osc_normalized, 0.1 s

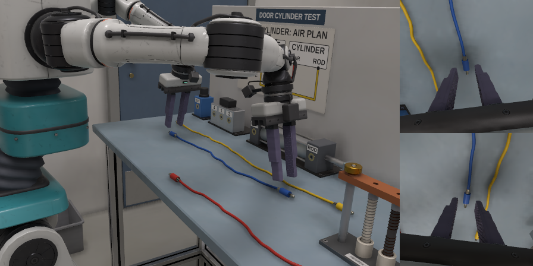R 452 -433 52, -2 -24 -97, 100 -7 -1, 34. L 481 54 51, 1 24 -97, -100 6 1, 34. Base. Camera -211 -951 404, 59 75 -30, 79 -62 3

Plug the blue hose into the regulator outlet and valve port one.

[0.000, 0.002, -0.058, 0.000, 0.000, 0.000, 0.47, 0.001, -0.001, -0.056, 0.000, 0.000, 0.000, 0.46, 0.000, 0.000, 0.000]
